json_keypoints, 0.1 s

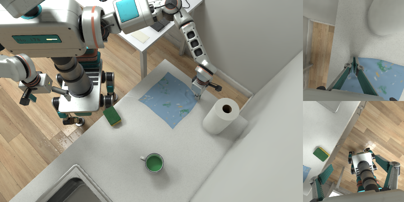R 411 80 222, 0 0 -100, 0 -100 0, 144. L 327 802 18, 6 6 -100, 71 -70 0, 2. Camera 823 507 1085, -41 3 -91, 4 100 1
{"right": {"points": [410.9, 80.2, 341.8, 410.8, 162.2, 221.9, 410.8, -1.7, 221.8]}, "left": {"points": [319.2, 794.8, 137.5, 334.7, 794.4, 18.0, 319.0, 810.1, 18.0]}}

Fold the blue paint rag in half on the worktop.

{"right": {"points": [411.1, 80.6, 341.7, 410.9, 162.6, 221.7, 410.9, -1.4, 221.7]}, "left": {"points": [319.4, 794.7, 135.5, 334.1, 794.9, 16.0, 319.3, 809.6, 16.0]}}
